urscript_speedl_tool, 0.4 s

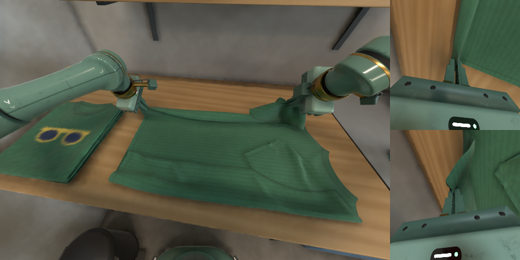R 315 273 343, 8 81 58, -11 58 -80, 3. L -201 339 403, 6 90 43, -13 43 -89, 5. Base. Head 0 50. Camera 413, 0 77 64, 100 0 0

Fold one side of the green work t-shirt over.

speedl(in_tool([-0.027, -0.061, 0.045, 0.02, -0.03, -0.04]), a=5) # right
rq_move(245) # right
speedl(in_tool([-0.026, -0.051, 0.024, -0.01, -0.03, -0.05]), a=5) # left
rq_move(246) # left
set_base([-0.071, 0.008, -0.037])
set_head([0.00, 0.00])
